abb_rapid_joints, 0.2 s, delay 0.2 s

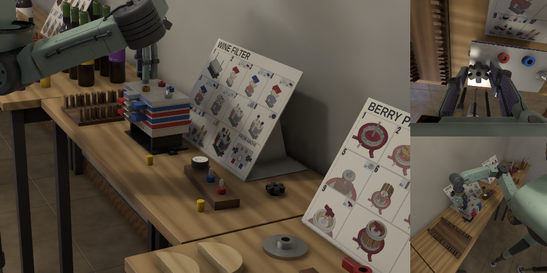R joints 22 111 -74 115 -64 94 63, 533 267 185, 0 0 -100, 56 -83 0, 45. Torso joints 592. Base. Camera 664 -1549 655, 2 94 -34, 100 -1 3
MoveAbsJ [21.9,110.8,-74.0,115.5,-64.5,94.5,63.2], vmax, fine, tool0;
g_MoveTo 44.9;
Set_torso [592.1];
Set_base [0.0,0.0,0.0];

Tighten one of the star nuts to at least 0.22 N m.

MoveAbsJ [22.1,111.3,-74.1,115.6,-64.1,94.2,114.5], vmax, fine, tool0;
g_MoveTo 40.2;
Set_torso [591.2];
